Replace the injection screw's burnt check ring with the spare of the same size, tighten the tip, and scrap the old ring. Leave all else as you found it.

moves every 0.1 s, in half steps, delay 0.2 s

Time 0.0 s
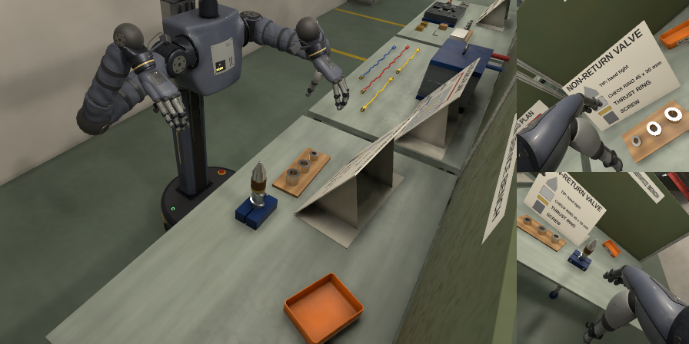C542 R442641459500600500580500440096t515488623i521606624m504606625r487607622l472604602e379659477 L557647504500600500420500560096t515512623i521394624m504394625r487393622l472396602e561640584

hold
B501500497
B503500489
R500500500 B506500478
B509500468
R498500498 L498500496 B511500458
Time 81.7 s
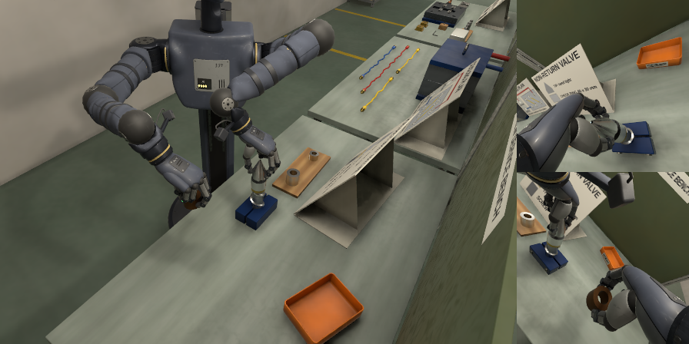C542 R464662401500600500596500471034t515521624i524571625m506569625r490543556l478542551e394636465 L506668437500600499402500518032t515478625i525431626m506430626r490460566l478461559e540591488

L500500502500510500500t502475493i498513496m499511496
L500498502500524500500t502477494r500500497
L500498502500550500500r500500497l501500498
L500498502500582500500r500500497l501500498e557490532
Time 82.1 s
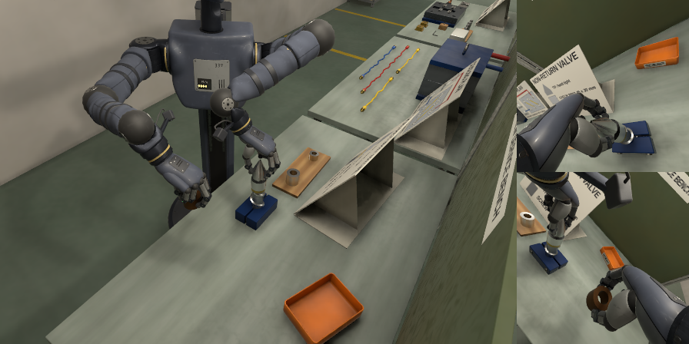C542 R464662401500600500596500471034t515521624i524571625m506569625r490543556l478542551e394636465 L506669437500600500403500523029t516476624i524432625m506431625r490460563l479461557e541591488

L502498502500602500500t501478494i498512497r500500497l500500498
L502498502500608500500r500500497l500500498e593508547
L502498502500608502500
L502498502500610502500t500478494r500499498l500499498e599534551
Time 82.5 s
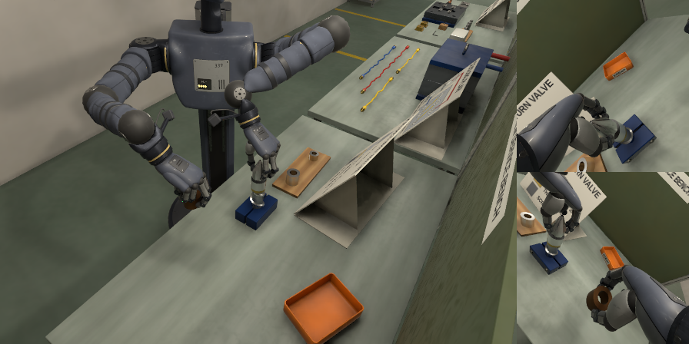C542 R464662401500600500596500471034t515521624i524571625m506569625r490543556l478542551e394636465 L506669437501600500443500582029t516476624i524432625m505432625r491460560l479461554e557591496

L502498502500604500500
L502498502500594500500
L502498502500586502500t499478494r499499499l500499499
L502498500500580502500
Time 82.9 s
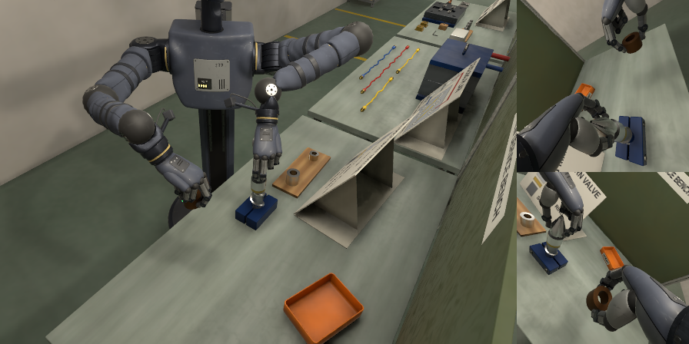C542 R464662401500600500596500471034t515521624i524571625m506569625r490543556l478542551e394636465 L506669437501600500508500600029t516475624i524432625m505431625r491460558l479460552e571597504

L502498500500576502500
L502498500500576502500r500499499l500499499
L502498500500576500500
L502498500502578500500t499478494r500499499
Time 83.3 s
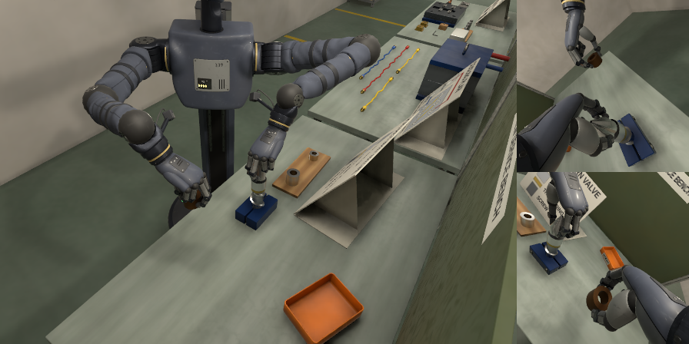C542 R464662401500600500596500471034t515521624i524571625m506569625r490543556l478542551e394636465 L506669437500600500563500578028t516475624i524432625m505431625r490459557l478459552e581607508

L502498500502582500500
L500500500502592500500e471538453
Ri497482495 L500500498502600500500t498479493m501511497r500499499
L500498498502606500500e438524432
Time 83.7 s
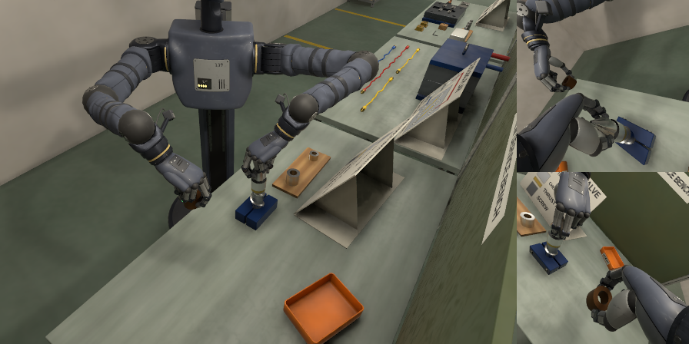C542 R464662401500600500596500471034t515521624i524571625m506569625r490543556l478542551e394636465 L506669437501600499598499519028t515475624i524432625m505431625r490458556l478458551e579619501

L500500498502608500500
L500500500502610500500e414510432
L498498500502610498500
L498498500502610498500e405498447
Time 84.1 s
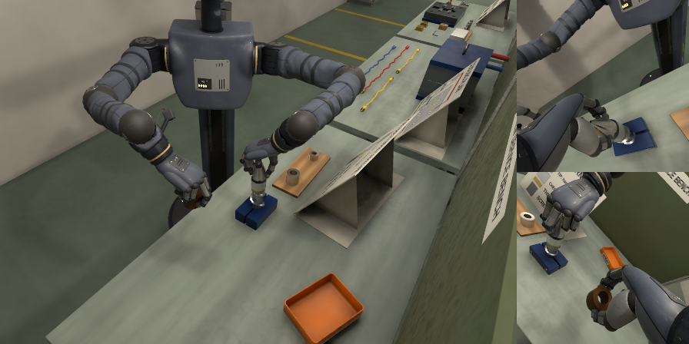C542 R464662401500600500596500471034t515521624i524571625m506569625r490543556l478542551e394636465 L506669437500600499588500452028t515475624i524432625m507431625r490457556l478458551e570623490

L498498500500604498500t500485496i499508498m500508498
L498498500500578498500t500495499i500502499m500502499e437482476
L498498500500548498500t500501500i500499500m500499500e458472489
L498498502500514498500t499502500i500497500m500497500
